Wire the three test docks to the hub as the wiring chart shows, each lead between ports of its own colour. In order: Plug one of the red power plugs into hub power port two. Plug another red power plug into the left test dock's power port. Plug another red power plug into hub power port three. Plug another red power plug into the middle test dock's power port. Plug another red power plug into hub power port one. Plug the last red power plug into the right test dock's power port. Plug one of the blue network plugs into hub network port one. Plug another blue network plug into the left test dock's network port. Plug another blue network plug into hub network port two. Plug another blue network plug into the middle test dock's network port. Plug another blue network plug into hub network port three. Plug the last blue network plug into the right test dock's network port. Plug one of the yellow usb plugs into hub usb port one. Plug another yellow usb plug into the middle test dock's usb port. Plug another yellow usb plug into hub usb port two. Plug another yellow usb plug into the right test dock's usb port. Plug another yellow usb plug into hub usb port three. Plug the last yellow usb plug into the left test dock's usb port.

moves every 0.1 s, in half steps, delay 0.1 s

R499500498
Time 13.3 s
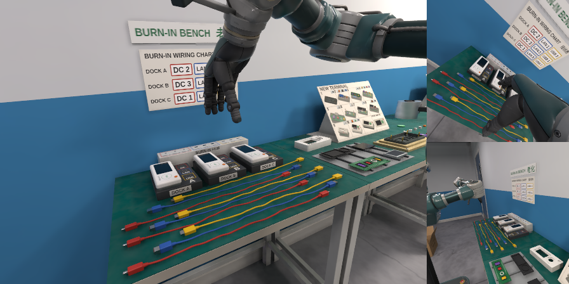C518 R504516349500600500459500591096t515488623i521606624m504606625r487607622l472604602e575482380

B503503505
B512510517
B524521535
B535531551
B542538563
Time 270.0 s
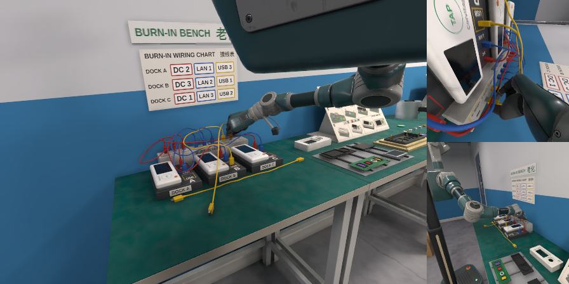C518 R516560464467559573410504456004t517534625i515561626m507545564r490543557l478542551e603510380

R499504498t500510497
Rt502511497i502489497m500500499
Rt502512496i502487496l500500499
Rt502514496i502485496r500500499
Rt503515495i503484495
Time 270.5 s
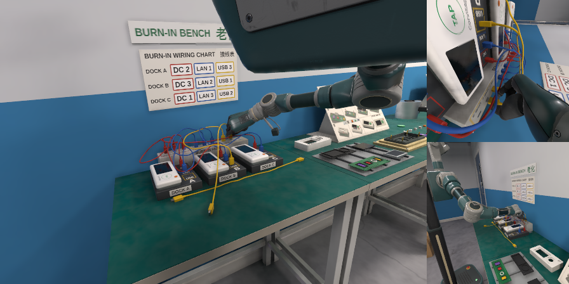C518 R516560464467559573410504456003t516535624i515562626m507545563r490543557l478542552e603511380

R501502497t503520493i504479493
R504508499499506503500t504529487i506470486
R506516498499512503500t504532485i506467484e502504495
R510522498499510503500e499508492
R511524500497504503500e494516490
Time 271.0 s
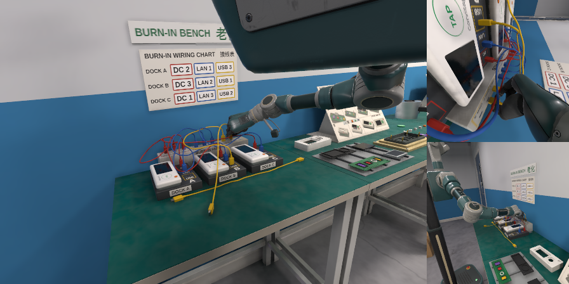C518 R516561464469559575408502460002t515537624i515562626m507545563r490542556l478542551e603511379

R509524501t506530486
R505518502t505531485
hold
hold
hold
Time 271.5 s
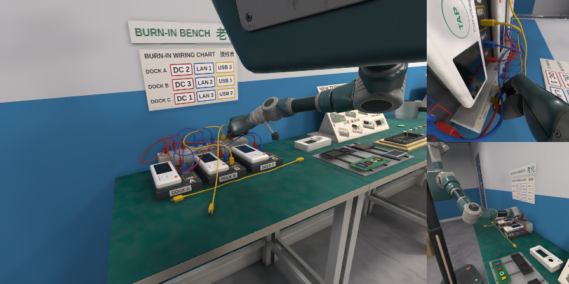C518 R517563464468559574408500461001t513538623i515563626m507545563r490542556l478542551e602513378

R502504499t505527488i506468486
R500496496t504514495i504479493m500499504r500498502l501498502
R500494496t502496500i501497498m500497506r500498507l500499504
R502492495t502490501i500503499m499499506r500498509l500498505
R506484489t501489501i499503499l500499504
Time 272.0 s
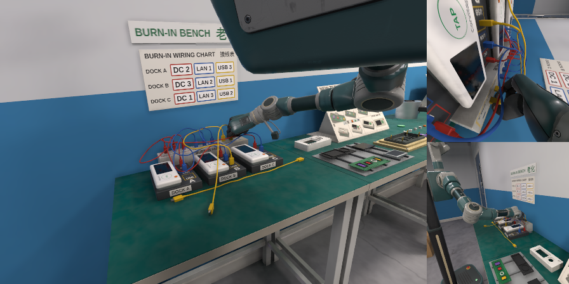C518 R517563464469560574408500461003t514535624i516564626m507543568r490540561l478540554e603512378

R510470481m500500502r500501503l500500502
R515444471496496501500t500497500m500500502r500500501l501500502
R514424458488492502500t500501500i500499500m500500502r500500501
R501418440470494499500t500502500i500498500m500500502l500500502e544404526
R483428421450498493500t500503500i500497500m500501503l500500502
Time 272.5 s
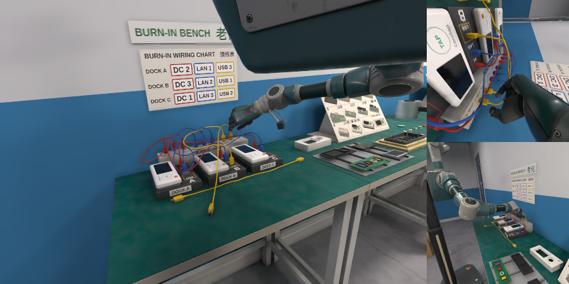C518 R520551457466563570409497458012t515527625i515567625m506543572r490540566l479539558e611504378

R473448414439502491500t500505499i500496499l500500501
R470468411436502490500t500501500i500499500
R470480411437502492500
R469486409440504495500
R471494406443508496500
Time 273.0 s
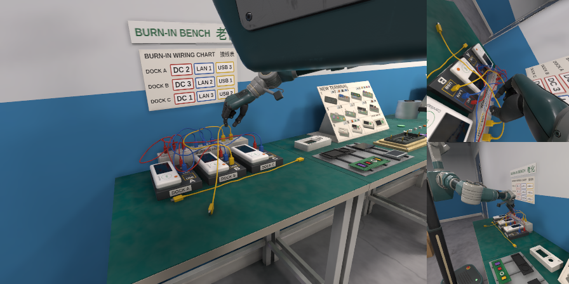C518 R513542434473592528408483465009t515530625i515564625m506544574r490540566l478539559e614484387

R471496406447508495500
R471500408450510493500
R472506410452512493500
R472512410453514490500
R473516412455516489500
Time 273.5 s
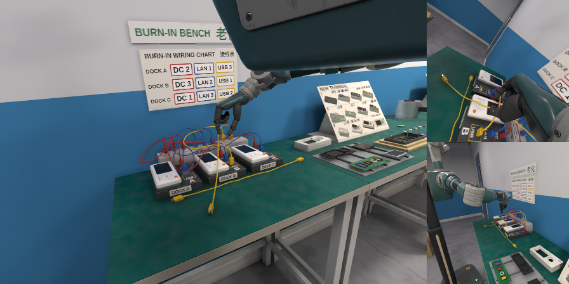C518 R506543410478597487404476483009t515530625i515565626m506544574r490540566l478539559e611487388

R473524418455518487500e485526501
R475536424453518488500
R476552432450518487500
R479566440449518485500
R481578445452518486500
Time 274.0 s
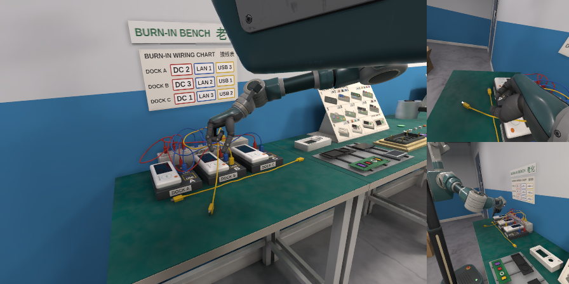C518 R500552389484585450401485507009t515530625i515565626m506544574r490540566l478539559e607496387

R484582446458516486500
R487578449472512487500
R487566456485506489500
R491550465
R494534474
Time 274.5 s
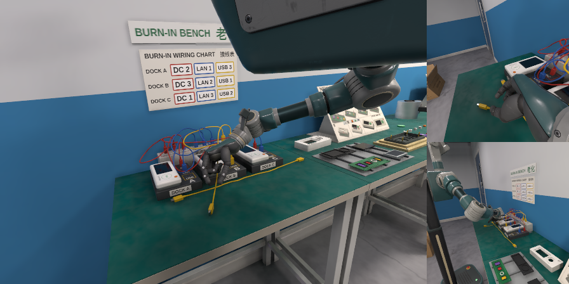C518 R496570376486570430402500519009t515530625i515565626m506544574r490540566l478539559e600511382

R498518484
R500508494
hold
hold
hold
R495512482
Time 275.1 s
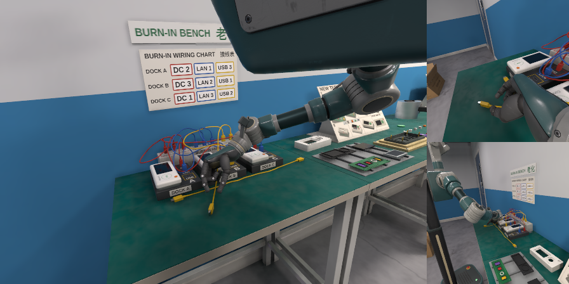C518 R495574374486571431402500519009t515530625i515565626m506544574r490540566l478539559e599513381

R492524469
R491532460
R493530464
R496530472
R499526481
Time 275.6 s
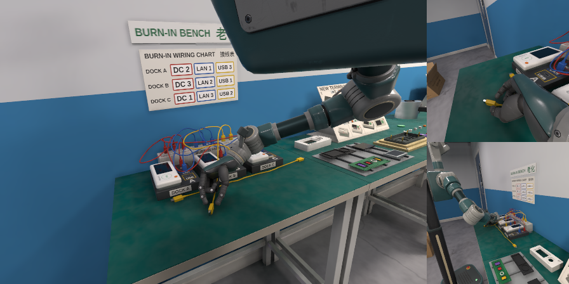C518 R494580367486571430402500519009t515530625i515565626m506544574r490540566l478539559e598517378

R500516489
hold
Rt498505500i500495500
hold
Rt498506500i500494500
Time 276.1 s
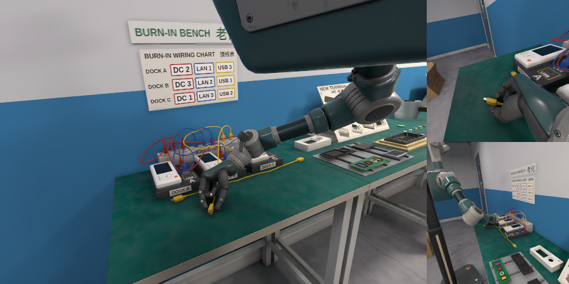C518 R493582366486571431402499519009t517530625i516563626m506544574r490540566l478539559e597519377

R503508492t498508499i500493499
Rt498507499i500492499
Rt498507499i501492499
Rt499506499i501491499
Rt499501500i501493499
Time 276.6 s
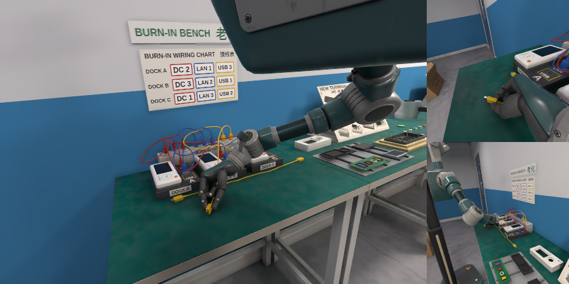C518 R493582366485571431402499520000t516537625i516560627m506544574r490540566l479539559e597519376

Rt499506498i501489497m500500499r500500499
R507498495t500511496i502485495m500500497r500500497l500500498
R513480499t500513495i503483494l501500497e512476515
R523448510502496495500m500500497r500500497e524454529
R538418520505490492500t500509497i502489496m500500497r500500497l501501498
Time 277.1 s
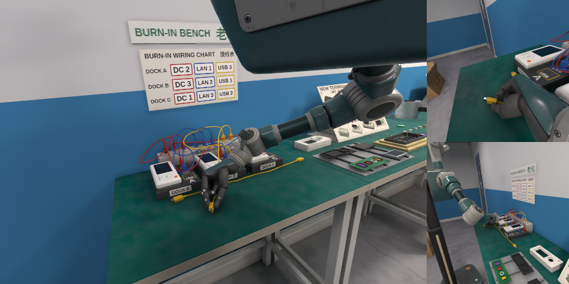C518 R495579367486571431402500519000t516538625i516557627m506544571r490540564l479539557e598517377

R551406526514486486500t500508498i501490497m500500497r500500497l500500498
R562410528528486479500t500510498i501489497m500500497r500500497l500500498
R565420529536486471500t501511497i502488496m500500497r500500497l500500498
R564432527538486466500t501512496i502487495m500500497l500501498
R562446528537486462500t501513496i502486495m500500497r500501498l500501498
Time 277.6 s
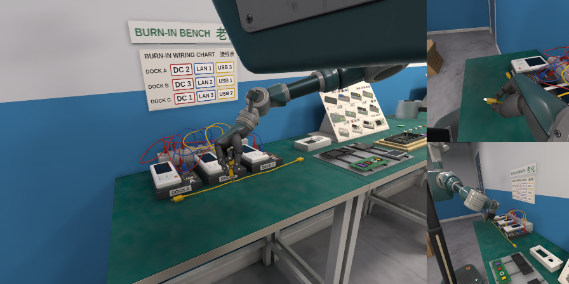C518 R510559374507584447402515510000t515537625i517557627m506544567r490540559l479540554e608494388

R563460531534488459500m500500497r500501498l500501498
R567474536533494457500m500501498
R574486538534500459500m500501498r500501499l500501499
R579494538534508461500
R579502538537514462500
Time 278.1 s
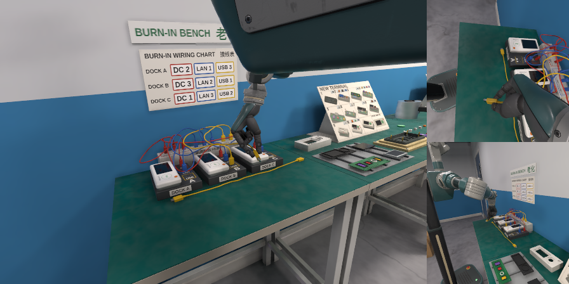C518 R529551385540588474412545514000t514538625i517557627m506545563r490541557l478542551e610480392

R578504536542520465500t502512496r499501499
R580504536546524469500
R576506542552528474500
R568514553558530478500
R550520564560528483500
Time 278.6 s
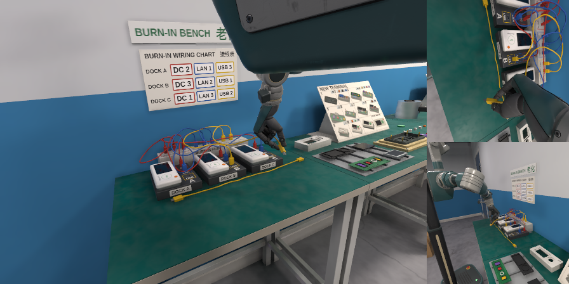C518 R550552397560580497433553551000t515538625i517557627m506545563r490542556l478542551e614470390

R530526572561524492500
R512528575559520499500
R500528573555518505500
R497528570551514504500
R494528569543512501500
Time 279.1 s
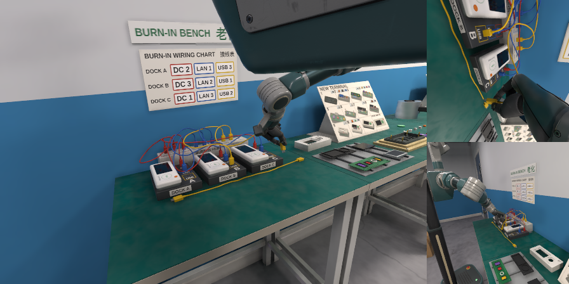C518 R556557417565573522448520583000t515537625i517557627m506545563r490542556l478542551e613480389

R493524560532510499500
R493518548518506495500
R493510533509502495500t501511497i501487496r500501499
R495506515t501510497i501488496
R499502503501500497500t501507498i501491497m500499502r500500501l501499501
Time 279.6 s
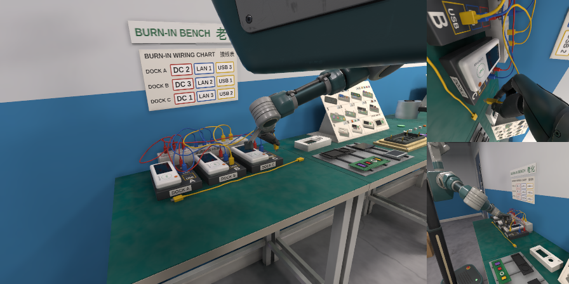C518 R554562430568566532454505589000t514537625i516557627m506545563r490543556l478542551e608492388

R499500498m500499503r500499502l501499502
Rm500499504r500499503
Rl500499502
hold
hold
hold
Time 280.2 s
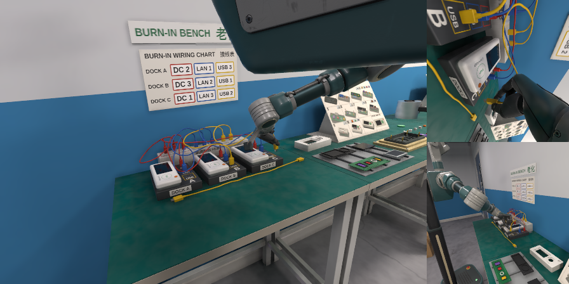C518 R554562431569565532454505589000t514537625i516557626m506544567r490541559l478540554e608493388

hold
hold
hold
hold
hold
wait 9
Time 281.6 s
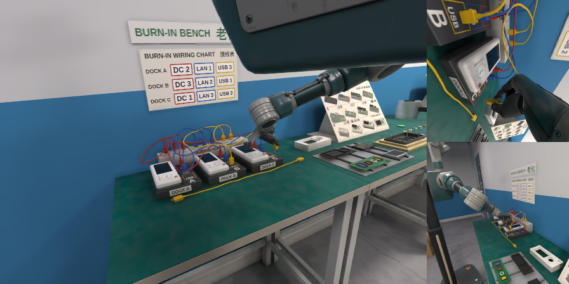C518 R554562431569565532454505589000t514537625i516557626m506544567r490541559l478540554e608493388

hold
hold
hold
hold
hold
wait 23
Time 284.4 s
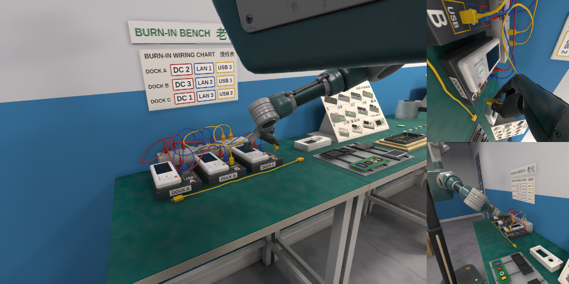C518 R554562431569565532454505589000t514537625i516557626m506544567r490541559l478540554e608493388

hold
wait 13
R493502505508504505500
R486506514518508508500
R480512521523510509500
R476514522523508509500
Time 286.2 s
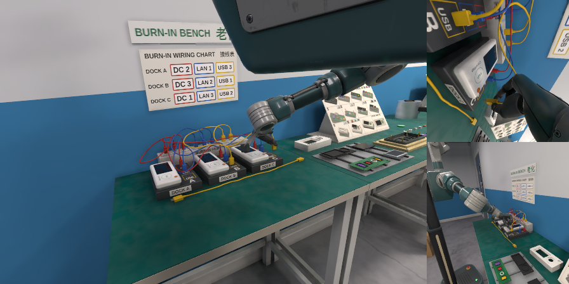C518 R553563433568565535457496590000t514537625i516557626m506544567r490541559l478540554e606496388

R482514520517506504500
R489514517509502501500
R494510511
R498504505
hold
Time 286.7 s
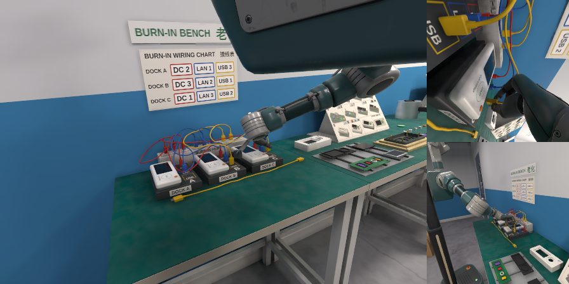C518 R549566438567563538460487591000t514537625i516557626m506544567r490541559l478540554e601503387

hold
R499498496
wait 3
R502502499500500504500t501509497i501491497m500500501r500500501
R504508499499502509500i501490497
R504510499m500500499
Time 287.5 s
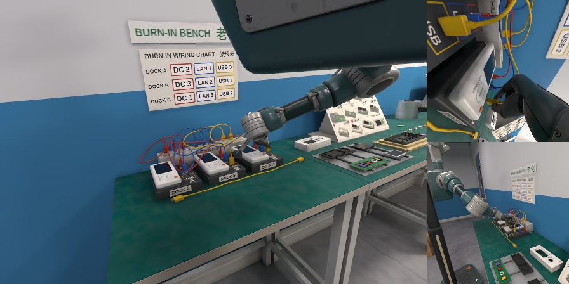C518 R549567438566564538460487591000t514536625i516557626m506544567r490541559l478540554e602503387

R501512497500500504500m500500499r500500499
R499512496
R500510496500500500500
R500508496t503510498i502490497l501501499
Rt503511497i502488496m500500499r500501499
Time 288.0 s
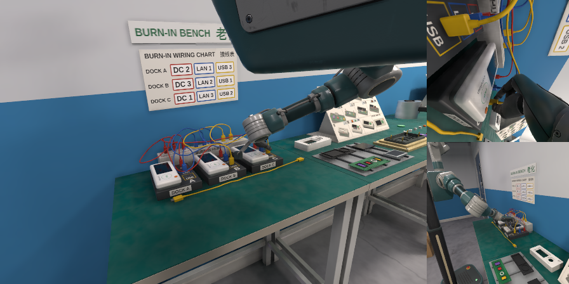C518 R549569438564567538461485591000t512537625i516557626m507544567r490541559l478540554e602504386

R499502496t504512497i502487496m500501498r500501498l500501498
Rt504513496i502485495m500501497
Rt504515495i503484494r500501498
Rt504516495i503483494l500500499
Rm500500499
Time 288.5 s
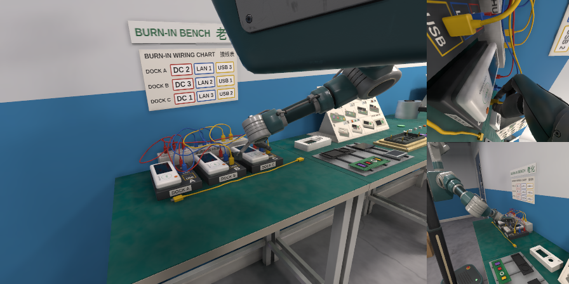C518 R549570438564567538462485591000t512538625i516557627m507545564r490542557l478541552e602504386

hold
hold
R502502495494500513500
R505500496490500525500t504517494i503481493
R507498495486500531500t505517494e533450507
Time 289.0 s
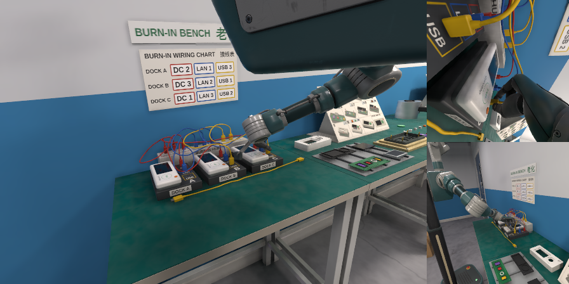C518 R549570438562569537462485591000t511538625i516557627m507545563r490543556l478541551e603503386

R505500496487500528500e528452506
R501500497490500519500
R499500496495500510500
R498502494
hold
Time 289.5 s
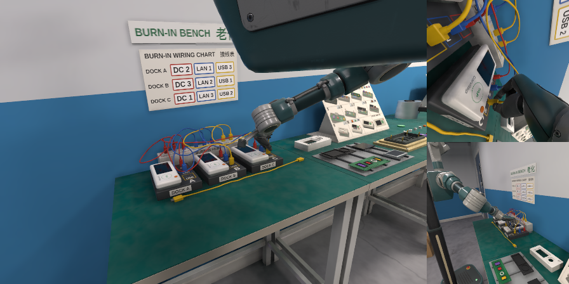C518 R550570438548582531465485592000t511539624i516557627m507545563r490543556l478541551e608495387

hold
R497504493t506524490i505473488
R494506490t507533484i507465481
R496510489i507464481
R498512488501498502500t508533484
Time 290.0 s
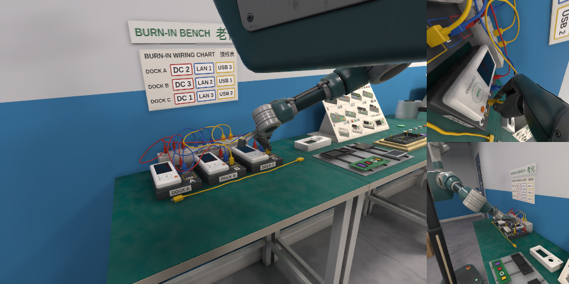C518 R549570438548582531465485592000t511539624i516557627m507545563r490543556l478541551e608495387

R498512488
R498512490
R499512492
hold
hold
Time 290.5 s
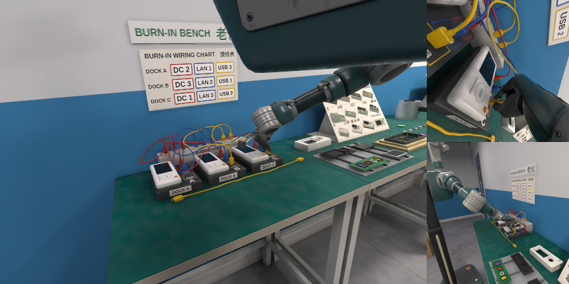C518 R549570437547582533465483592000t510540624i516557627m507545563r490543556l478541551e608496387

R501514491498500501500
R503518490
R503522490
R503522492
R503522490
